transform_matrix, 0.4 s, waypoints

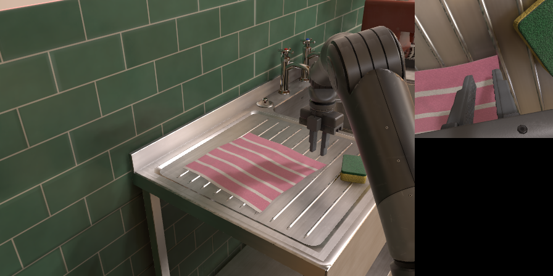R 484 -471 50, -1 0 -100, -99 11 1, 24. Camera 77 450 619, 59 -65 -47, -76 -65 -5
matrix: -0.108 -0.994 -0.008 0.484 -0.994 0.108 -0.002 -0.471 0.002 0.008 -1.000 0.050; gripper: 0.024

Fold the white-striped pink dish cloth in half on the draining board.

matrix: -0.110 -0.994 -0.007 0.482 -0.994 0.110 -0.005 -0.479 0.005 0.006 -1.000 0.042
